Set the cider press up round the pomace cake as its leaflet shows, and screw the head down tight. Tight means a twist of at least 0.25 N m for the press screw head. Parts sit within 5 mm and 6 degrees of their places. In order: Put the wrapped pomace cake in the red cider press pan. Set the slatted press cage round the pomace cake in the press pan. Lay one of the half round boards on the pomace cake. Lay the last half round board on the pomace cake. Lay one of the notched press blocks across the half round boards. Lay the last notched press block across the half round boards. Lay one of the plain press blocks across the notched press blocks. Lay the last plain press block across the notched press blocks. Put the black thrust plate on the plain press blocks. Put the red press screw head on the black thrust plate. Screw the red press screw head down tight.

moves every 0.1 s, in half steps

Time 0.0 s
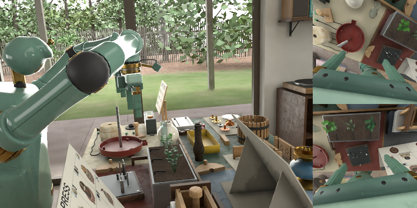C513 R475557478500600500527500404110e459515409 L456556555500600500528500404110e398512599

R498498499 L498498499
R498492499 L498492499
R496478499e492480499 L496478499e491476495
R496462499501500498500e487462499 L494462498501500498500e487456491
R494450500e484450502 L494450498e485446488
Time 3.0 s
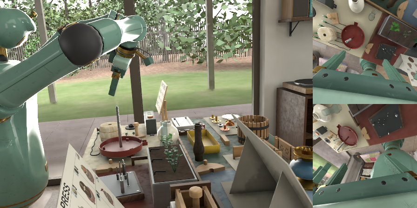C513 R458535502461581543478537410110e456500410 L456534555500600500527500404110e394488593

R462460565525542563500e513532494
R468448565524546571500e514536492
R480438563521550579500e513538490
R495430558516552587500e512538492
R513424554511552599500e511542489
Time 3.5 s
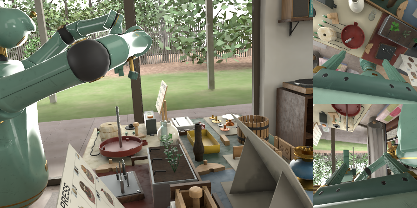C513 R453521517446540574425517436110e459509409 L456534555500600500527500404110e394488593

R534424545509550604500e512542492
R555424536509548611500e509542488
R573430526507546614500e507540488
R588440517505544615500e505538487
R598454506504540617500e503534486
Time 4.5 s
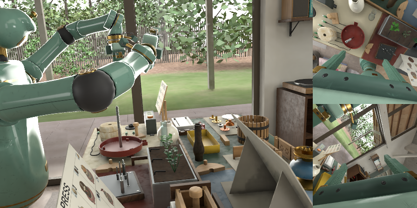C513 R498508522525488596534408479110e461525403 L456534555500600500527500404110e394488593

R555584470493526619500e498526484
R535596460485526610500e496520483
R518598447480528595500e492512476
R506590434475530581500e489500472
R499582425472530566500e488498470
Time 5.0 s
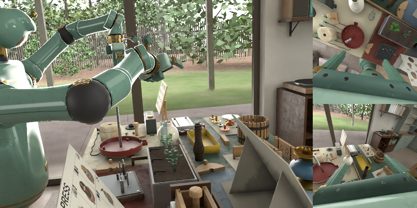C513 R504533508541535584589467470110e460529397 L456534555500600500527500404110e394488593

R492570420472530556500e486494469
R487564418472530549500e486490471
R483556416473530543500e486490475
R478548419473528537500e487492478
R478540423474524533500e489498479
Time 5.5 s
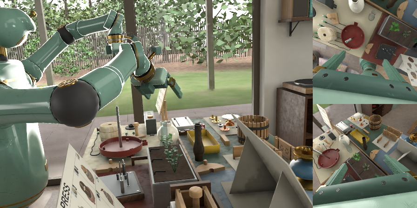C513 R499549486539570560586496449110e455528388 L456534555500600500527500404110e394488593

R479534427476522529500e490498481 L500500500
R478526434476522523500e489492483
R479520438478520517500e491494486
R479516445482516514500e492496488
R484514453484514513500e492496488
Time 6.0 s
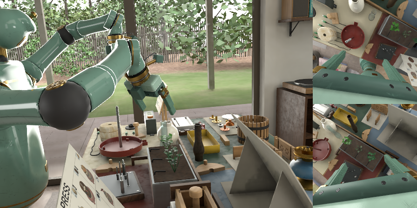C513 R493555469533586539576501435110e452527383 L456534555500600500527500404110e394488593

R487508461487512510500e494494493
R489506468488508508500e496498494
R492504477492506505500e499502497
R496502488495504502500e499500497
R498500495
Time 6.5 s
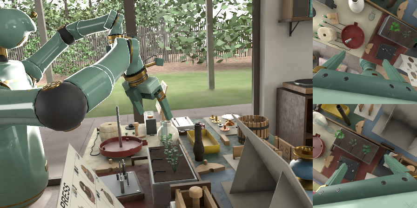C513 R491557463530590530571500430110e451527381 L456534555500600500527500404110e394488593

hold
hold
hold
hold
B500503502
B499512507
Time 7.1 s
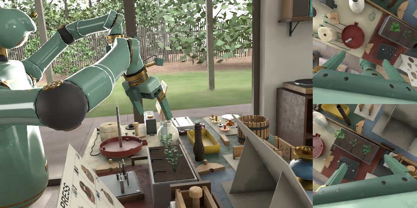C513 R491557464530590530572500430110e451527382 L456534556500600501528501404110e394488593

B497523514
B495533521
B494541526
B494547530
B494549531
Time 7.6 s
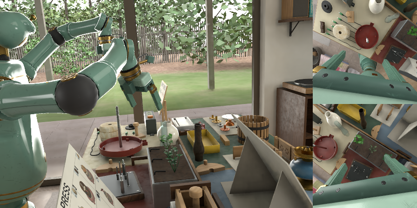C513 R483556497527590533578500437110e451527408 L439534585500600501537500407110e376488614

B493549531
B493546529
B495539525
B496531520
B498521513
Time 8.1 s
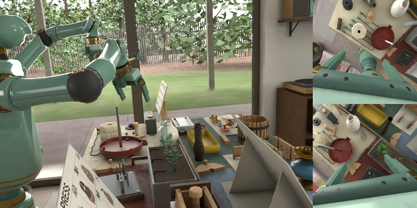C513 R472556527524591535583499444110e448527439 L420534612500600500545500411110e352488636

B499510506
hold
hold
hold
hold
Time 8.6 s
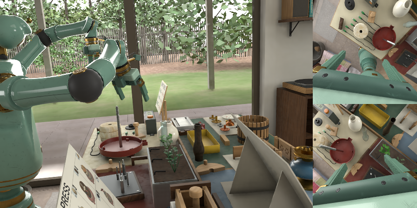C513 R471556530524591535584500445110e448527443 L418534614500600501546500411110e350488639

hold
hold
hold
hold
hold
R488500521500496500473 L502510516499514497473
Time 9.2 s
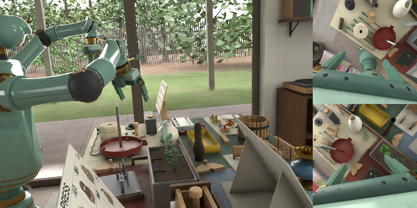C513 R471556530524591535584500445110e448527443 L418534614500600501546500411110e350488639

R473500543497494501500 L506522534498532495500
R462498565496490500500 L510532553496546494500
R455496579496488500500 L514536563496556494500
R449498583497486501500 L513540567495560492500
R449500583497486501500 L513542567495562492500
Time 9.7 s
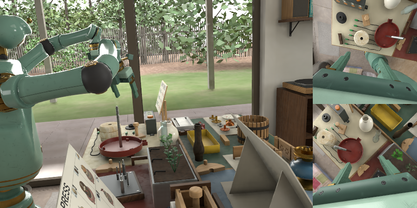C513 R461556548519592535589499454083e452524459 L421542628505600495503495400083e349502648

R448500585497486501500 L512546564497562490500
R449498588497486501500 L511550560497562490500
R450498586497486501500 L511554554495564492500
R451498584496486500500 L509560549495564492500
R450498586497486501500 L508572542497562490500
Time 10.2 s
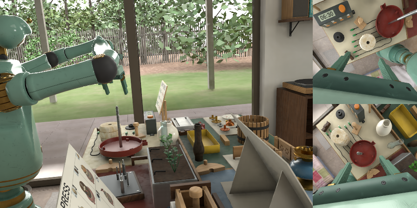C513 R448556569514593533594498465083e453520484 L424555643507599487450492414083e350519653

R449498588497486501500 L506582534497562490500
R447500587497486501500 L504590523495560492500
R447504587497486501500 L501596513495558492500
R450512586497484501500 L500600504497556490500
R456524582497484501500 L500598500497552490500
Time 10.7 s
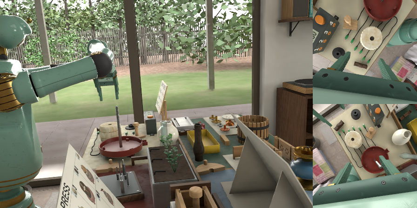C513 R433558596508595530598498479083e444519510 L425583650505597478408495460083e351537654

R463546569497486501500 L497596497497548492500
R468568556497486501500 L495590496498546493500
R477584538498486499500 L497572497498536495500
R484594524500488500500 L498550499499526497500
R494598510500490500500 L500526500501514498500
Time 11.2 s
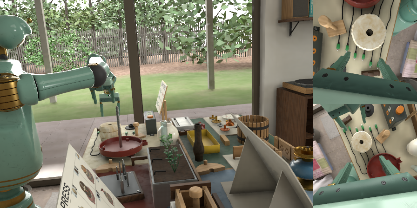C513 R425577610503596528600499492083e436532524 L424604650500597474400499497083e354550651

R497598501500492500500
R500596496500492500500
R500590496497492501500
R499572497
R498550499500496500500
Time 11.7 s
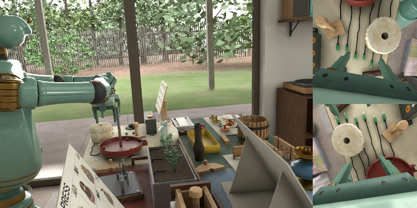C513 R425600610500597526600500499083e434547525 L425605650500597474400500499083e354550651

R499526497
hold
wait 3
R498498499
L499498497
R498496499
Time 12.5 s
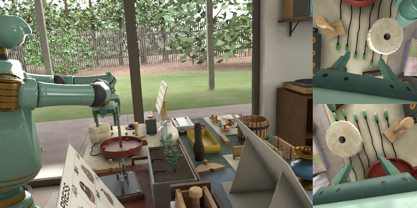C513 R425605610500597526600500501083e434549525 L425605650500597474400500499083e354550651

L498498499
hold
hold
R493502502500490500500 L477500500500488500500
R483502504500476500500 L451500498500476500500e432490527
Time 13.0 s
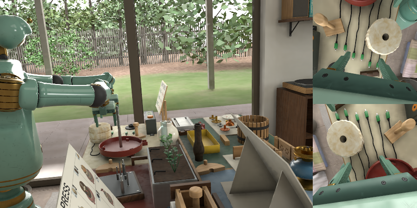C513 R424605610498597526600500506083e434549525 L421605650502597474400500492083e351550652

R474502505500468500500 L430500499501468498500
R474502505500464500500 L422500498498462499500
R479502505500468500500 L431500495497466501500
R484502502500476500500 L450500496500476500500
R491500501500486500500 L474500496500488500500
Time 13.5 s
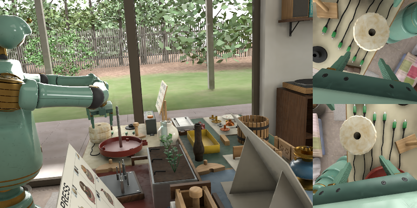C513 R419606611491597524594500534083e431551527 L405606650510597477406501465083e329547658

L490498498497496501500
hold
hold
R496518505 L500518494
R492536510 L500536489
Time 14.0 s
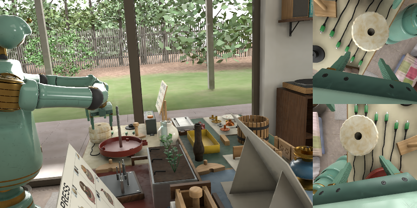C513 R418609612491597524594500535083e430552528 L404608649509597476406500465083e328548658

R491546512 L501546485
R491546513 L502546484
R491538512 L502538484
R493524512503500499500 L503526486
R492514514 L504516484
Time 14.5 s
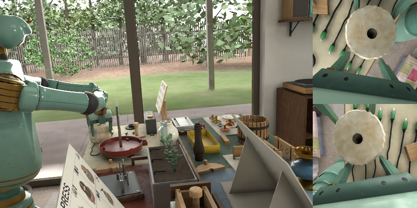C513 R416619616491596525594500535083e424558531 L405619645509596475406500465083e329553657

R492506514 L505508482
R494504515 L505504482
R494502515 L506502483
R496502511 L504502484
R496502511502502501490 L504502484498502499460
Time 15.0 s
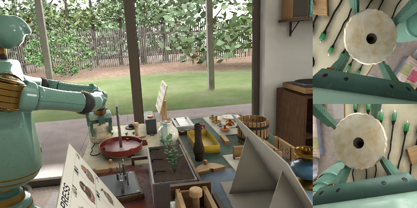C513 R415619618492597524594500534084e420558535 L406619643510597478407501463083e330553657

R496502511502500501490 L504502484496504499460
R496502509502500501490 L501502485496506500460
R494502510504500500500 L505502481494506500460
L507502477494504498460
L507502477494504498460
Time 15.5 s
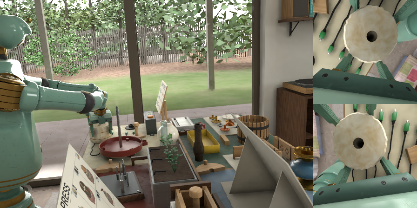C513 R415619618492597523594500535083e419557535 L406619644509597479407501463068e330553657

L507502477493504497460
L507502477493504497460
hold
hold
hold
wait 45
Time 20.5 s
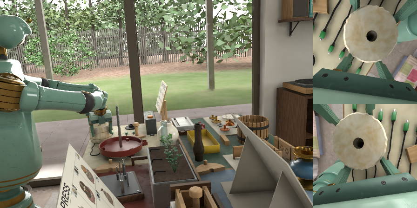C513 R416619618492597523594500534083e419557535 L406619644509597479407501462066e330553657

R493480512 L507482477
R491458512 L507460477
R491438513 L507442477492506499460
R489432513507500503500 L506434474492506499460
R490420515 L507424475493504497460
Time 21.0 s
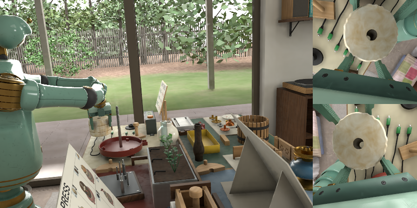C513 R416608618493597522594499534083e422553534 L406607644509598480407501463062e329549658

R488410515 L507414475
R488406515 L507408475
R486408514 L508410473
R487406512e505448504 L507410471
R487406510 L506410468
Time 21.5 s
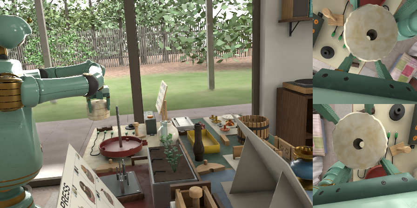C513 R416584618493598521594499534083e425540535 L406584644509598481407501463061e330540659

R489406506 L508412462
R494410500 L511414455
R499416487509498504500 L516420442490504498500
R502424473 L517428429
R506436462509496505500 L519440417488502498500
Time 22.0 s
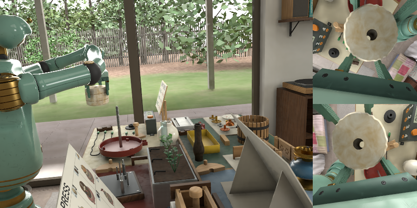C513 R419564610493598521594499535083e430528531 L408563636509598481408501461061e334530659

R511448455 L521452407
R513458449509496505500 L524464404491504496500
R515466446509496505500 L524472400491504496500
R512474442509496505500 L522482397489504496500
R512478442 L522488397489504496500
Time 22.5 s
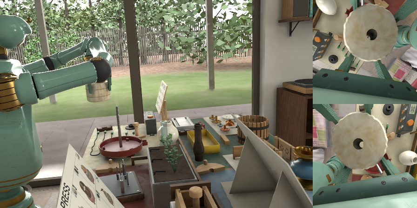C513 R426556591492597521592499540083e442524515 L414556617510598481410501457060e344524656

R512482442509498505500 L522492399491504496500
R512484442509496505500 L524492400491502496500
R510488442507496505500 L522492397
R508490441507496505500 L522490397491504496500
R508492441 L522490397491502496500
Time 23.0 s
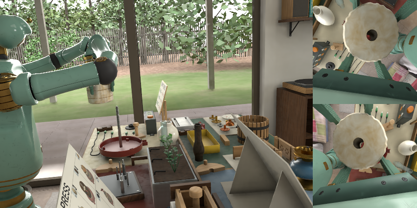C513 R432555573492597521591498542083e451523495 L419555599511598482411501455060e356520650

R506494445507496505500 L521490401489502496500
R505492455507496505500 L519490411489502496500
R500492468506496507500 L516490425
R494492489 L510492446489504496500
hold
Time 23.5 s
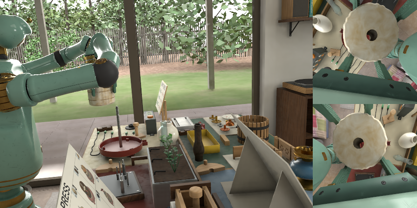C513 R436554559491597520590499544083e453524481 L423554584511598482412500452060e366516644

hold
hold
hold
hold
hold
hold
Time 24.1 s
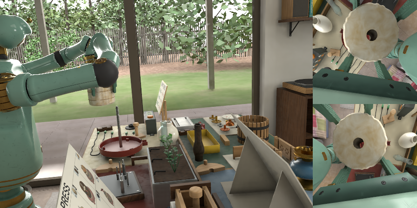C513 R436554559491598520590499544083e453523481 L423554584511598481412500452060e366517644

R503496527 L521494485
R521498536 L539496494
R527502541 L548500499
R529502541 L549500500
R527500541 L548498499
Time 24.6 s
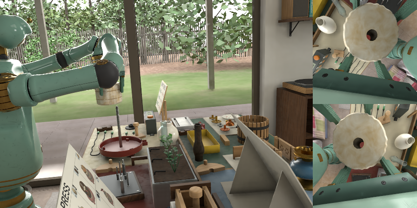C513 R445555564490597520590500544083e453525485 L432555589510598481412500452060e369518641

R526500538e497524529 L545498496
R514508531 L531506491
R500516523 L519516484
R488516519 L508516479
R483514517 L503514475
